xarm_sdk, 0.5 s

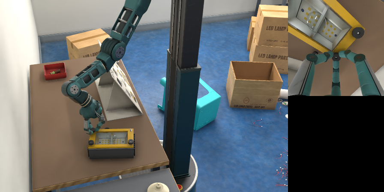R 405 263 96, 0 0 -100, 99 -10 0, 18, tips 0 -17 153, 15 9 152, -15 9 152. Base. Camera 463 1443 1117, -20 -79 -58, -97 25 0
arm.set_servo_cartesian([405.5, 263.2, 95.6, 180.0, 0.2, 84.2])
arm.set_gripper_position(105)
arm.move_thumb(0.0, -16.7, 152.5)
arm.move_index(15.5, 8.9, 152.4)
arm.move_middle(-15.2, 8.8, 152.3)
base.move(0.0, 0.0, 0.0)

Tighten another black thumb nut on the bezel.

arm.set_servo_cartesian([405.1, 262.3, 95.5, 179.8, 0.1, 20.0])
arm.set_gripper_position(19)
arm.move_thumb(0.0, 1.0, 144.0)
arm.move_index(-4.7, -3.2, 140.3)
arm.move_middle(3.9, -3.3, 140.3)
